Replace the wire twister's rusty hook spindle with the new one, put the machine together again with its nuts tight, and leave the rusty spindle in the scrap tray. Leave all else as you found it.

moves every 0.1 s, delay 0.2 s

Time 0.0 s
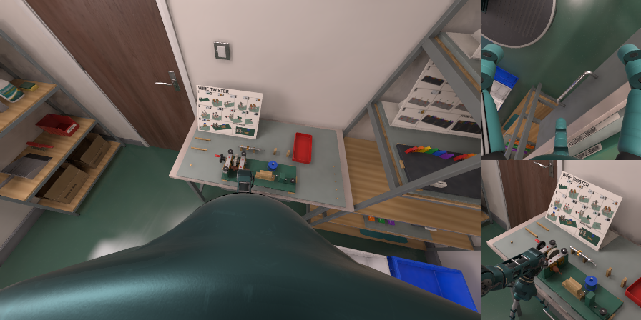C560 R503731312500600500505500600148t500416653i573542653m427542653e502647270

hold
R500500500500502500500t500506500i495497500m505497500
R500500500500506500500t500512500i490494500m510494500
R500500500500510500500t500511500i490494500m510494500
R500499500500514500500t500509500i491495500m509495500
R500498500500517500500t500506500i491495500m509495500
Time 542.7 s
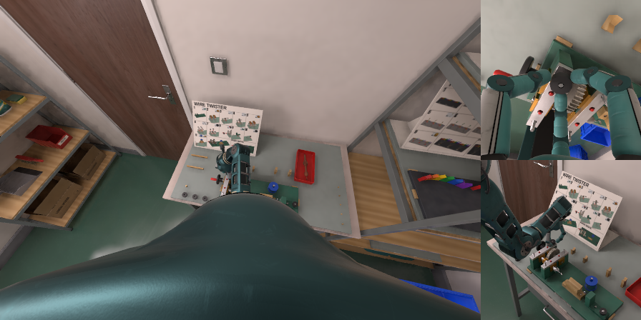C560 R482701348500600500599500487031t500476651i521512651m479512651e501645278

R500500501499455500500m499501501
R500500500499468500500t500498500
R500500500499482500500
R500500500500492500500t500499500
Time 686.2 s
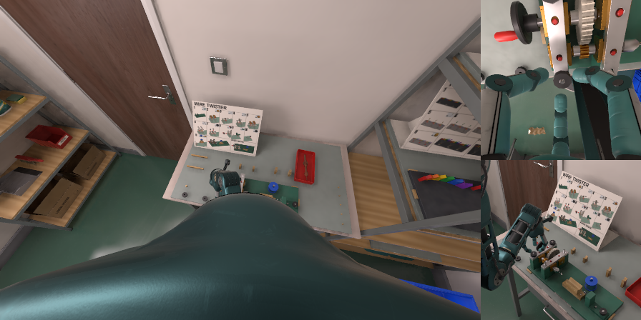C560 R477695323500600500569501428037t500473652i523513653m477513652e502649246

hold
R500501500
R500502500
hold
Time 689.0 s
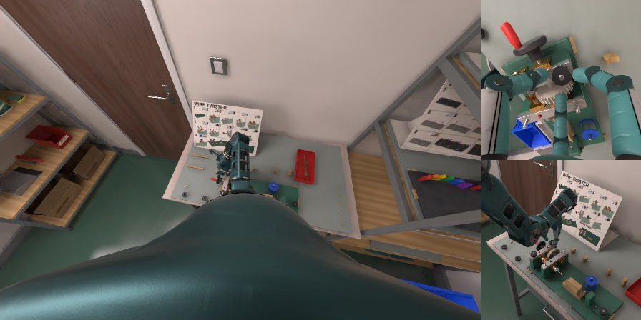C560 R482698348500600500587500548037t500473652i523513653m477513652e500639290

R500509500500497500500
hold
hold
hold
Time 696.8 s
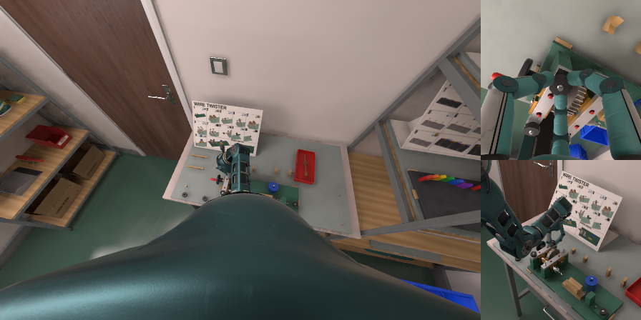C560 R482703349501600499595499470021t500482651i515509651m482510652e500644279

R499499498501550500500i462479466
R498499502501547500500
R498499503501531500500t500536477i463480466m537479466
hold
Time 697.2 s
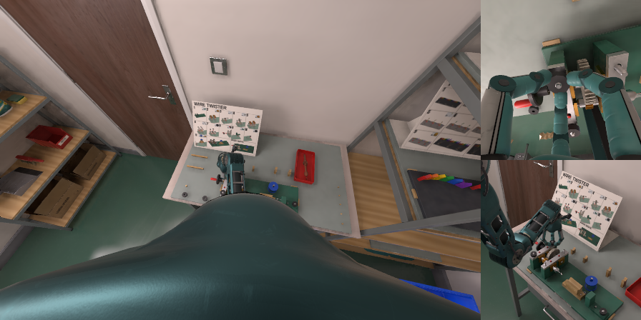C560 R482703348500600499554499416021t500478652i515508651m485508651e499647270

R500499503501505500500
Ri461478465
hold
Rt500526485i467482476m530483477
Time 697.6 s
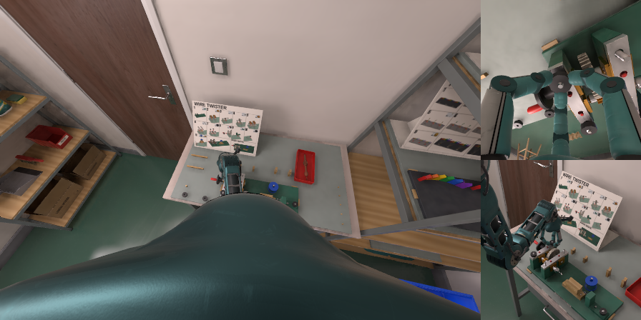C560 R482703348499600500539500408021t500480651i517510651m485509651e499648267

Rt500509496i487493494m511493494
Rt500499500i499500500m500500501
Rt500498500i501500500m499501500
Rt500498500m499501500
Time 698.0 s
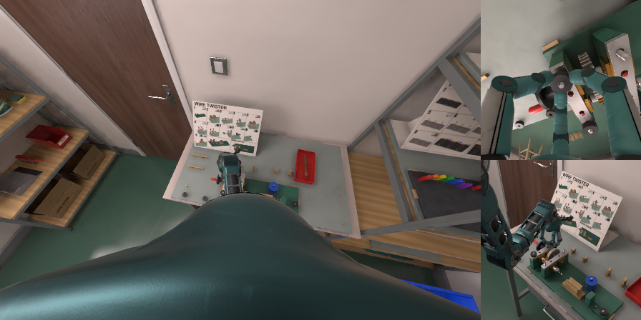C560 R482702348500600500538500408022t500480651i518510652m485509651e499648267

R501500501t500498500i501501500m499500499
Rt500497500i502501500m499501499
hold
Rt500500499m500500499
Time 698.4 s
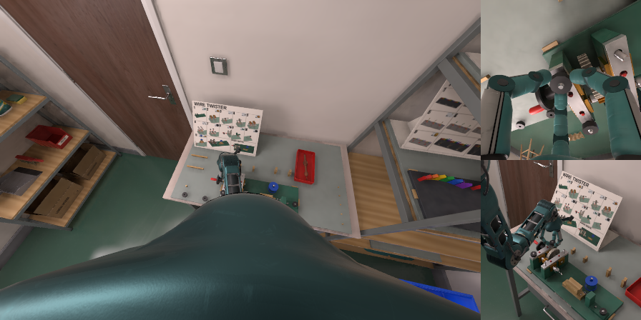C560 R482702349500600500537500407028t500477651i519511652m481511652e499648267

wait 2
Rt500501500
R500500500500497500500
R500500500500481500500
R501500499499465500500
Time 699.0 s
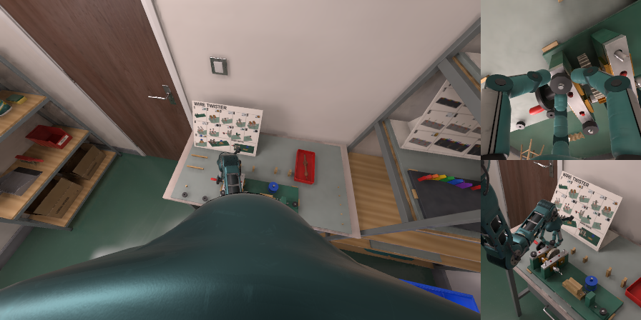C560 R482702349500600500538500407030t500477651i521512652m481511651e499648267

R501500500500457500500
R500500501500455500500t500499501i501501500m499500501
R500500501500454500500
R500500501500454500500m499500500
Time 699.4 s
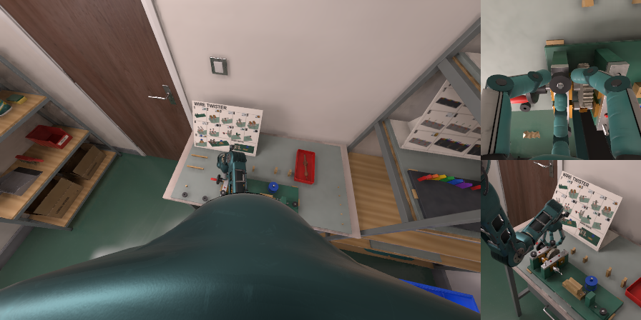C560 R482702348500600500578500438030t500477651i521512652m481511651e500647270

R500500501500455500500t500499500i501501500m498501500
R501500501499455500500t500498500m497501500
R501500500499455500500t500498501i501501500m497502501
R500499500500457501500t500498501
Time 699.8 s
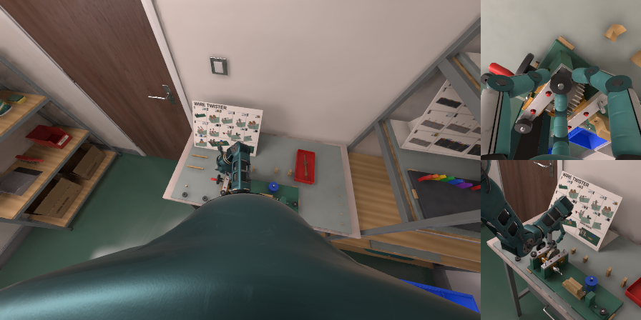C560 R482702348501600501600499501033t500476652i522513652m479512651e501644281

R499499500500469501500
R500500500499483500500
R500500500499493499500
hold
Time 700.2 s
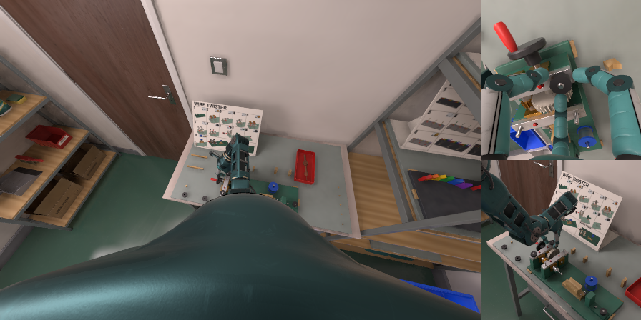C560 R482702348499600500585500552037t500473652i523513652m477513652e500639291

R500500500500500500500
R500500500t500503500i498499500m502499500
Rt500505500i496498500m504498500
Rt500505500
Rt500505500i496498500m504498500
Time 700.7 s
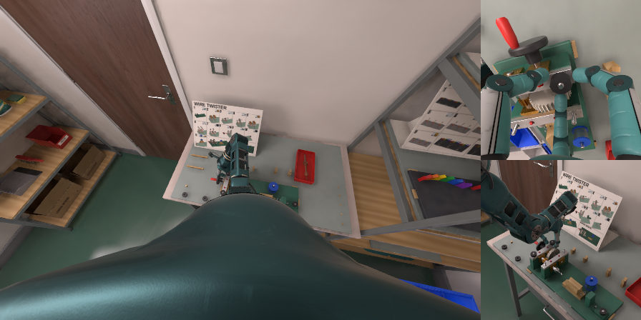C560 R482702348500600500583500555035t500475652i522513652m478513652e500638293

Rt500505500i496498500m504498500
Rt500500499i496498500m504498500
Rt500507497i492495496m508495496
Rt500521489i475486484m524486484
Rt500532481i464479470m536479470
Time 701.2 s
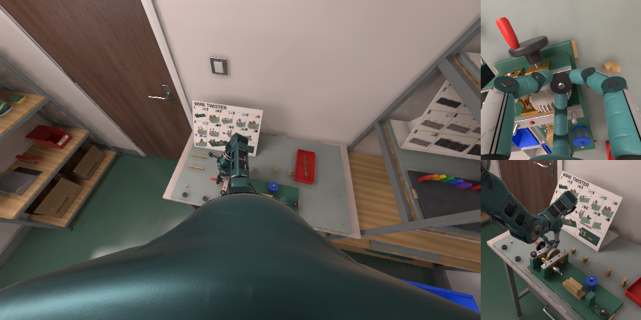C560 R482702348500600500583500555026t500479653i519511653m482511653e500638293

Rt500534478i462478467m538478467
R500499500500503500500t500534477i461478466m538478466
R500499500500519500500i461477465m538478466
R500499500501537500500t500534477
